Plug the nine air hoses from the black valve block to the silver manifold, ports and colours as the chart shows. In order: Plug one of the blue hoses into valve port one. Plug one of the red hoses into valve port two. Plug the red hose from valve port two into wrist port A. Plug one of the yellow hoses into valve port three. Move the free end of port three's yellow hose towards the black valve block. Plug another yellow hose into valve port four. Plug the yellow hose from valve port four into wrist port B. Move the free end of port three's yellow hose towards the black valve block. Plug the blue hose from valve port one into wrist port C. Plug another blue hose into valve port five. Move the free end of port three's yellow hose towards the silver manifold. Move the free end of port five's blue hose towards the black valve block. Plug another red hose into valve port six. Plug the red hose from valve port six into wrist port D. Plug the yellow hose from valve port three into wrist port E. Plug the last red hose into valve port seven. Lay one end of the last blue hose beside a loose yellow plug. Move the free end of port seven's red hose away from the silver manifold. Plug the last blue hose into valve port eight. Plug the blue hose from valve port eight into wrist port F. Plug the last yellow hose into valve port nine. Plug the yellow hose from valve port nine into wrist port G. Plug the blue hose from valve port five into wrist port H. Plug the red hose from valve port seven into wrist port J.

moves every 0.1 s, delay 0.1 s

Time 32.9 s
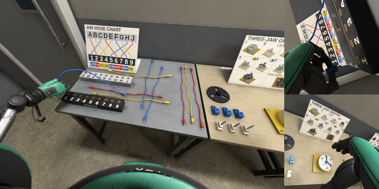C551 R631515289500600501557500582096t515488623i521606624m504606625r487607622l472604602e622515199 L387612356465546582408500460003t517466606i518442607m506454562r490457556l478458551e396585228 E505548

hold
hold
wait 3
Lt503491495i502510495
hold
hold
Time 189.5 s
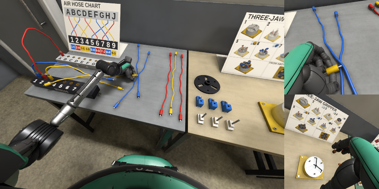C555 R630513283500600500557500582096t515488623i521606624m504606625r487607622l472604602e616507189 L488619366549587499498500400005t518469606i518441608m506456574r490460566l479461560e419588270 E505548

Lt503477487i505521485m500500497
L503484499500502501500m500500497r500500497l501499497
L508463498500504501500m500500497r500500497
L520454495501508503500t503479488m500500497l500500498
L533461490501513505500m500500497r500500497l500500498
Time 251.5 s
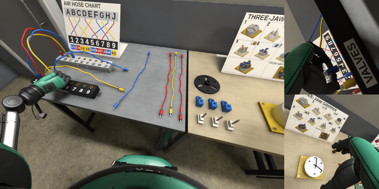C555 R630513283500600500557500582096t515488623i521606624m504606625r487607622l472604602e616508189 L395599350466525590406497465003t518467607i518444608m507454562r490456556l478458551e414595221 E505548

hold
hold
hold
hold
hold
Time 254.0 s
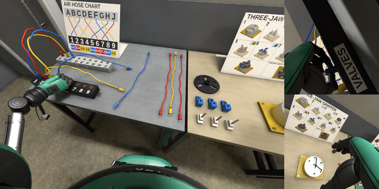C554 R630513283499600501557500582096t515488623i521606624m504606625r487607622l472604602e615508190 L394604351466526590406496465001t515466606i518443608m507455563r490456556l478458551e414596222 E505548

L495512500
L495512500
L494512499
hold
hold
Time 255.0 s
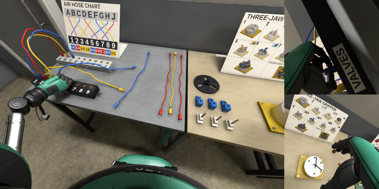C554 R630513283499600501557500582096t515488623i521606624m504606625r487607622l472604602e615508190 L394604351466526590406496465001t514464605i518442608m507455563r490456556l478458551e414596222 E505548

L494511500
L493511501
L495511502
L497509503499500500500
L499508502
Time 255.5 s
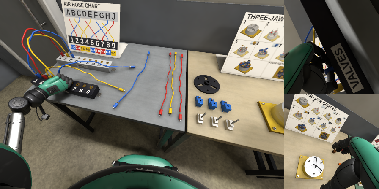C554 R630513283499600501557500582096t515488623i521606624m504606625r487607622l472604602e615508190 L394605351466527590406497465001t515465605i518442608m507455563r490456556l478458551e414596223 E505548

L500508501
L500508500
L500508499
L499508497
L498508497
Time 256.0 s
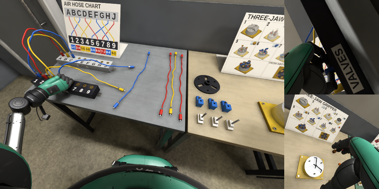C554 R630513283500600500557500582096t515488623i521606624m504606625r487607622l472604602e615508189 L394605350465527590406497465001t515465605i518442609m507455563r490456556l478458551e414596222 E505548

L496508497
L495508498
L495508500
L497508501
L497508501
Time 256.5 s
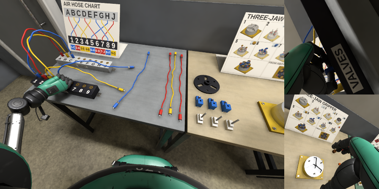C554 R630513283499600500557500582096t515488623i521606624m504606625r487607622l472604602e615508190 L394605350466527590406497465001t515465605i518442609m507455563r490456556l478458551e414596222 E505548

hold
hold
hold
hold
L499504500
L501500500
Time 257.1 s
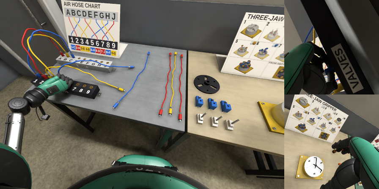C554 R630513283499600500557500582096t515488623i521606624m504606625r487607622l472604602e615508190 L394605350466527590406497465001t516465605i518442609m507455563r490456556l478458551e414596222 E505548

L502499501
L501497500
hold
Lt503482488i505522485
Li505522484
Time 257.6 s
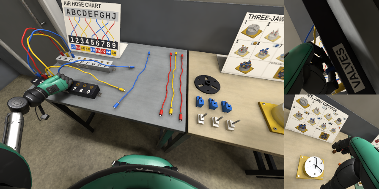C555 R630512283500600500557500582096t515488623i521606624m504606625r487607622l472604602e616507189 L395604350466527590406496465001t517465606i518443608m507455563r490456556l478458551e414595221 E505548

Lt503481487i505523483
hold
L501499500t501489494i502513493
L501500500t499500500i500501500
Lt500501500i499500500
Lt499502500i495499499
Lt500502500i499499499
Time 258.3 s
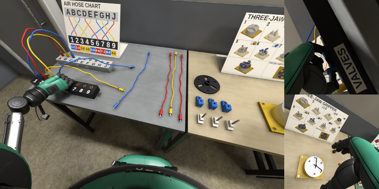C555 R630513283500600500557500582096t515488623i521606624m504606625r487607622l472604602e616508189 L395604350466527590406496465003t517467607i520441610m507455563r490456556l478458551e414595221 E505548

Lt500503500i499498499
L501499496t500508500i498491499m500501504r500502503l500502503
L504497489t500508500i498491498m500502507r500501503
L506493483t500504500i499494499m500502507r500502506l501502506
L506489483t500499500i500499500m500500506r500501503l500500504
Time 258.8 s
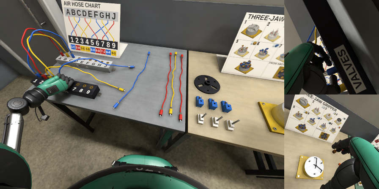C555 R630513283500600500557500582096t515488623i521606624m504606625r487607622l472604602e616508189 L396604347466527590406496465015t517475606i517432608m507457568r490458559l478460553e415595218 E505548

L505486485m500499505l500500503
L505484487i500501500r500500502l500500502
L504483488
L504483488l500500502
L510483491494499498500r500500502
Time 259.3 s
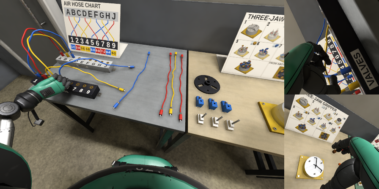C555 R630513283500600500557500582096t515488623i521606624m504606625r487607622l472604602e616508189 L399595340466527590406496465014t517473606i517433608m507456574r490459563l478460558e416593211 E505548

L522482496485496494500l501500501e488496505
L531483500477492490500e485499520
L533484501475490488500r500501501l501501501e486501532
L534486501475489487500e485501540
L535488500475489486500r500501501e487500546
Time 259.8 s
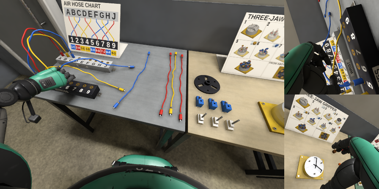C555 R630513283500600500557500582096t515488623i521606624m504606625r487607622l472604602e616508189 L413589338463561570411497455013t517473606i517433608m507456574r490460565l479461560e409592221 E505548

L535492500476488485500
L536494500477488484500
L537497500477488483500
L537498500478488483500
L537499500479488482500
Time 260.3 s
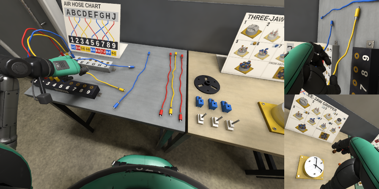C555 R630513283500600500557500582096t515488623i521606624m504606625r487607622l472604602e616508189 L429587337471589536420498440013t517473606i517433608m507456574r490460566l479461560e407592245 E505548

L538500500480488481500
L538500500481488480500e526506530
L538501500482487480500e526506523
L538504499483487479500e518504514
L537509499483486479500e516505504
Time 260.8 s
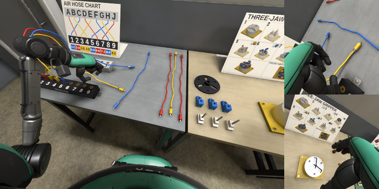C555 R630513283500600500557500582096t515488623i521606624m504606625r487607622l472604602e616508189 L449588335499600500435499424013t517473606i517433608m507456574r490460566l479461560e417593258 E505548

L534518499485486478500e521511494
L529526500486485478500e527515483
L523535499489487480500e526516476
L518538500493490486500e521513474
L512532499496494492500e514509480
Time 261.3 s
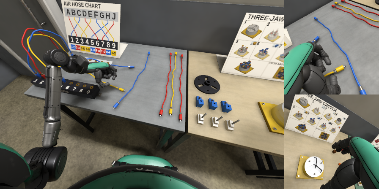C555 R630513283500600500557500582096t515488623i521606624m504606625r487607622l472604602e616508189 L467602334538590481456500410013t517473606i517433608m507456574r490460566l479461560e428600250 E505548

L506516500
L501504500
hold
hold
L504511508500499500500
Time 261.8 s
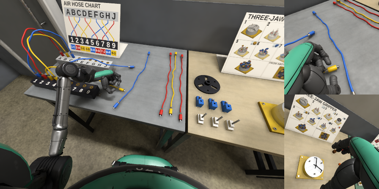C555 R630513283500600500557500582096t515488623i521606624m504606625r487607622l472604602e616508189 L468606334541589480458500409013t517473606i517433608m507456574r490460566l479461560e430601248 E505548

L508522516e499499503
L509527515500499500500e493498502
L505523510e493498499
L502519504501499500500e498500496
L501514502
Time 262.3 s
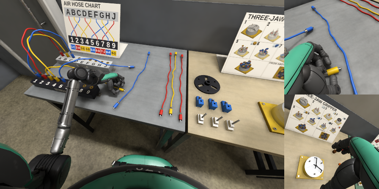C555 R630513283500600500557500582096t515488623i521606624m504606625r487607622l472604602e616508189 L471618340541589481459500409013t517473606i517433608m507456574r490460566l479461560e429600249 E505548

L501509500
hold
hold
Lm499500501
hold
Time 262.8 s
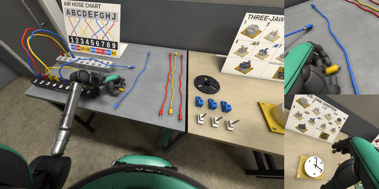C554 R630513283500600500557500582096t515488623i521606624m504606625r487607622l472604602e616508189 L471619340541589482459500409013t517473606i517433608m506456573r490460566l479461560e429600248 E505548

hold
Lt500495500i500505500m500500501
hold
Li500505500
Lt500498500i501505500
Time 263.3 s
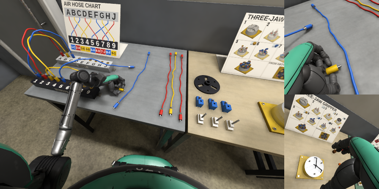C554 R630513283500600500557500582096t515488623i521606624m504606625r487607622l472604602e616508189 L471619340541589482459500409007t517469606i518437608m506456573r490460566l479461560e429600248 E505548

Li501505500
Lt500499500i501505500
Lt500501500
Lt501493496i501508495m500500499r500500499l500499498
Lt502484492i503515490m500500497r500500497l500500497
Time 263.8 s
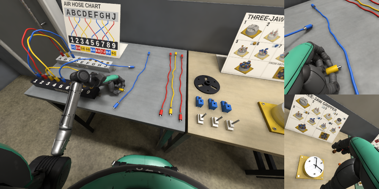C554 R630513283500600500557500582096t515488623i521606624m504606625r487607622l472604602e616508189 L471619340541589482459500409004t518468606i519442608m506456573r490460566l479461560e429600248 E505548

Lt503478487i504520485
L500495507500497500500t502483491i503515490m500500497r500500497l501500497
L500488521500493500500t502485493i503515492m500500497r500500497
L500486530500488500500m500500497l501499497
L500491530500484500500t501489495i501512494m500500497r500500497e502497515
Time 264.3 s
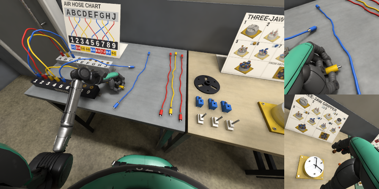C555 R630513283500600500557500582096t515488623i521606624m504606625r487607622l472604602e616508189 L471616348543589486470500405001t518466606i519442608m506456568r491460561l479460555e431600253 E505548

L500497526500481500500m500500497l500500498e499498508
L499499523500479500500t501486493i503515491m500500497r499499497l500500498e504500504
L499503520500483500500t502484491i504517489m500500497l500500498e506500504
L501510517501490500500t502482489i504518487m500499498l500499498e502499505
L501511513501495500500t503482490i504518488m500499498r500499498
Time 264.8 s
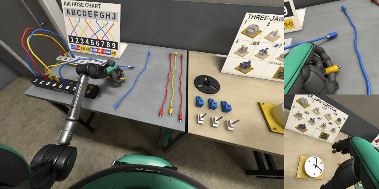C555 R630513283500600500557500582096t515488623i521606624m504606625r487607622l472604602e616508189 L471618359545589498496500400001t517465605i518442608m506456563r490459557l479460552e432599257 E505548

Li504518487l500499499
L500501501t503483491i504518488r500499499l500499499
Lt502487493i503514491m500499499r500499499
Lt501491496i502510494l500499499
L500500500t501493497i502508496
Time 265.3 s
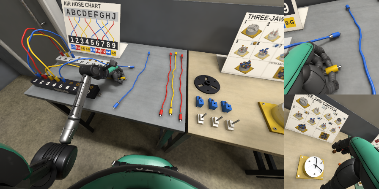C555 R630513283500600500557500582096t515488623i521606624m504606625r487607622l472604602e616508189 L471619360545589499497500400002t518466605i519442608m506454562r490458556l478458551e432599257 E505548

Lt500498499i500503499m500501500
Lt500501500i500501500m500501501r500500501l500501501
Li499500499
Lt500502500i500499499
Lt500503500i500498499
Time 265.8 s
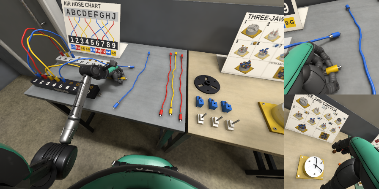C555 R630513283500600500557500582096t515488623i521606624m504606625r487607622l472604602e616508189 L471619360545589499497500400005t517467606i518440609m506455563r490458556l478459551e432599257 E505548

Lt500506501i500494499m500500502r500501501l501500501
Lt499508500i499492499m500501506r500502503l501501504
Lt500504500i499494500r500501506l500501503
Lt500501500i499498500m500500506r500500504l500501505
Lt500498500m500500506r500500503l500501504
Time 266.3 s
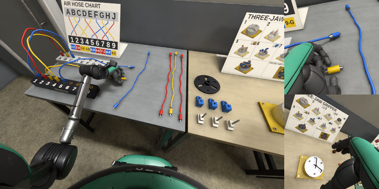C555 R630513283500600500557500582096t515488623i521606624m504606625r487607622l472604602e616508189 L471619360545589499497500400015t517474606i517433608m506456570r490459562l478460556e432599257 E505548

Lr500500502l501501504
Lr500500502
Lr500500502
L500499500m500500501r500500502l500500501
L500494500r500500502
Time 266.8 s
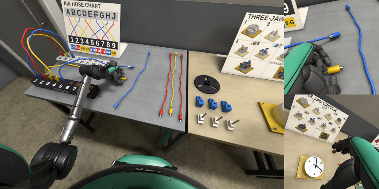C555 R630513283500600500557500582096t515488623i521606624m504606625r487607622l472604602e616508189 L471619360545589499497500400013t517473606i517433608m506456573r490460564l479461559e432599257 E505548

L500487500
L499477500
L500469500
L500459500
L501454501
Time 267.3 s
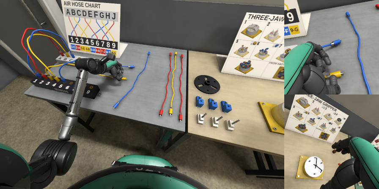C555 R630513283500600500557500582096t515488623i521606624m504606625r487607622l472604602e616508189 L471607360545589499497500400013t517473606i517433608m506456574r490460566l479461560e431597261 E505548

L506452509500498503500
L513456520499495505500
L522470532499494508500e510476543
L526489538499494510500e509473540
L522514533500495511500e509482526
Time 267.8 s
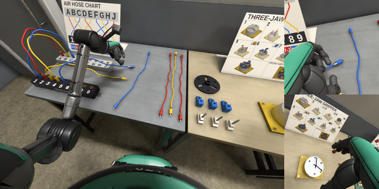C555 R630513283500600500557500582096t515488623i521606624m504606625r487607622l472604602e616508189 L478590372536593501504499400013t517473606i517433608m506456574r490460566l479461560e435587279 E505548

L516533523500496511500e505490513
L509541512500497508500e497497503
L504535507501498505500e495500498
L501522502
hold
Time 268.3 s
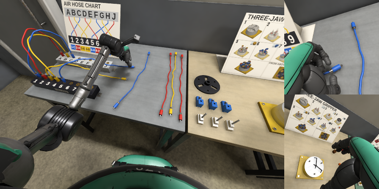C555 R630513283500600500557500582096t515488623i521606624m504606625r487607622l472604602e616508189 L483605379525597502509500400013t517473606i517433608m506456574r490460566l479461560e435585282 E505548

hold
hold
L499509507500494500500
L498519514500487501500e507497505
L499525516499485501500e506495507
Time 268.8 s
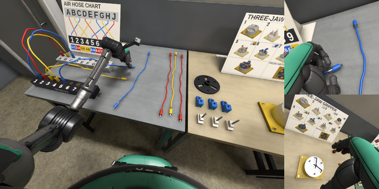C554 R630513283500600500557500582096t515488623i521606624m504606625r487607622l472604602e616508189 L482609381524597504517500401013t517473606i517433608m506456574r490460566l479461560e437585282 E505548

L499524514500487501500e505496506
L499522508
L499518503501497500500
L499510500
L500504499
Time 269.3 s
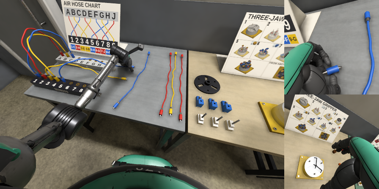C555 R630513283500600500557500582096t515488623i521606624m504606625r487607622l472604602e616508189 L482619385523597507529500404013t517473606i517433608m506456574r490460566l479461560e438584283 E505548

hold
hold
hold
Lt501495500i501505500
hold
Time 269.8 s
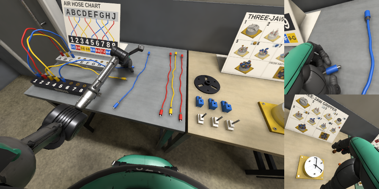C555 R630513283500600500557500582096t515488623i521606624m504606625r487607622l472604602e616508189 L482619385523597507528500404010t517471606i518435608m506456574r490460566l479461560e438584283 E505548

Li501505500
Lt500498500i500505500
Li500505500
Lt499499500i500505500
Lt500502500i500501500
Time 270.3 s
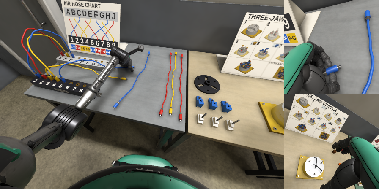C555 R630513283500600500557500582096t515488623i521606624m504606625r487607622l472604602e616508189 L482619385523597507528500404004t517468607i518441608m506456574r490460566l479461560e438584283 E505548

Lt501493496i502508495m500500499r500500499l500500499
Lt502483491i503515490m500500497r500500497l501500497
Lt503478487i504519486
L500488497500501499500m500500497r500500497l501499497
L499468492500503497500t503478487i503520487m500500497r500500497l501499497
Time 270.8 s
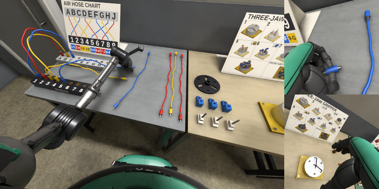C555 R630513283500600500557500582096t515488623i521606624m504606625r487607622l472604602e616507189 L482618384523597507528500404002t518466606i519442607m506456571r490460563l479461557e438584283 E505548

L498461478501507495500m500500497
L497474459502511493500i504521486m500500497r500500497l500500498
L496491445501515492500m500500497r499500497l500500498
L496498441500517492500
L496500441500518492500t503478486m500500497r500499498l500499498e463511458
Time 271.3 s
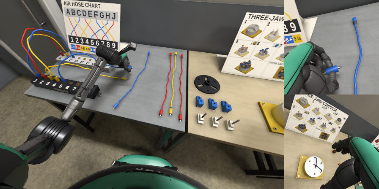C555 R630513283500600500557500582096t515488623i521606624m504606625r487607622l472604602e616508189 L481607365535594503509500400001t518466606i519442608m506456566r490460558l479460553e425591270 E505548

L497501441500519492500
L497508447499519493500
L498520457498519494500m500499498r499499499l500499499
L499528472498515496500
L500530487499509497500
